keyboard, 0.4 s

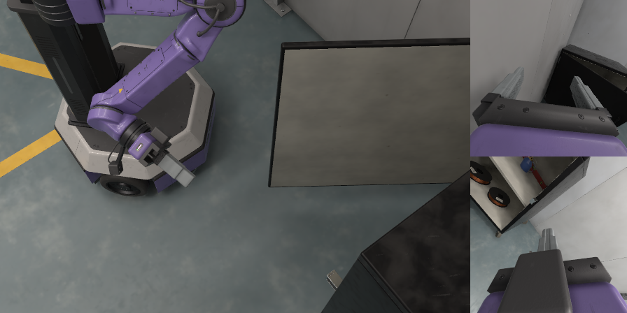R -116 1142 460, 76 24 -60, -13 -85 -51, 0. L 262 894 1234, 84 7 -53, -53 -9 -84, 94. Camera 1959, -1 91 41, 100 2 0

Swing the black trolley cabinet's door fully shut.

R> d47 f16 w77 i13 e8 l5
